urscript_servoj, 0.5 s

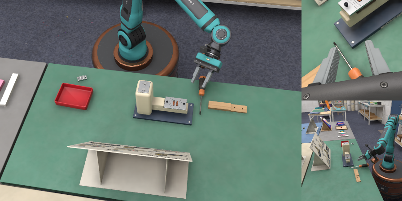R joints -52 4 106 -61 67 -75, 614 415 94, 77 -33 -55, -44 -89 -8, 44. Camera 1518 351 1295, -54 -9 -83, -14 99 -2
servoj([-0.9058, 0.0718, 1.8553, -1.0673, 1.1628, -1.3016])
rq_move(153)

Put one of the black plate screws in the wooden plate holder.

servoj([-0.8108, 0.1490, 1.6242, -0.7043, 1.3669, -1.4568])
rq_move(160)
